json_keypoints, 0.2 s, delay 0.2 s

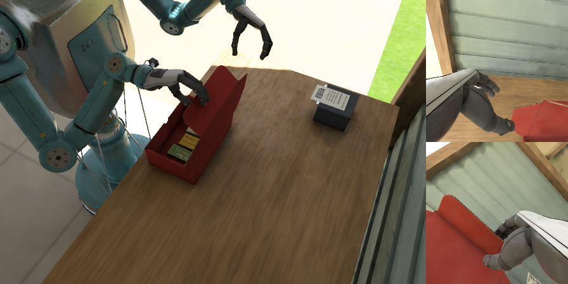R 493 -65 1047, 79 -2 -61, 61 -1 79, 40, tips 15 20 124, 21 75 126, 4 74 125. L 530 191 1024, 19 -72 -67, -97 -25 0, 66, tips 15 -6 124, 21 -87 125, 4 -88 125. Base. Camera 784 -575 1689, -26 52 -81, 90 43 0
{"right": {"points": [398.2, -62.8, 1120.6, 474.5, -64.9, 1023.2, 511.3, -65.7, 1070.5], "thumb": [14.9, 19.7, 124.3], "index": [21.1, 75.0, 125.6], "middle": [4.3, 74.2, 125.0]}, "left": {"points": [507.2, 277.3, 1104.9, 488.3, 180.4, 1024.2, 571.8, 202.3, 1024.4], "thumb": [15.1, -6.0, 124.4], "index": [21.3, -87.1, 125.5], "middle": [4.4, -87.5, 125.3]}, "base": [0.0, 0.0, 0.000]}

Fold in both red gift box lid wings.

{"right": {"points": [410.7, -60.9, 1120.3, 487.0, -63.0, 1022.9, 523.9, -63.8, 1070.4], "thumb": [14.8, 20.0, 124.3], "index": [21.4, 75.5, 125.3], "middle": [4.3, 74.3, 125.0]}, "left": {"points": [519.3, 278.5, 1104.8, 500.3, 181.6, 1024.2, 583.8, 203.6, 1024.4], "thumb": [15.3, -6.2, 124.5], "index": [21.3, -86.9, 125.5], "middle": [4.5, -87.2, 125.2]}, "base": [-10.8, -1.1, 0.000]}
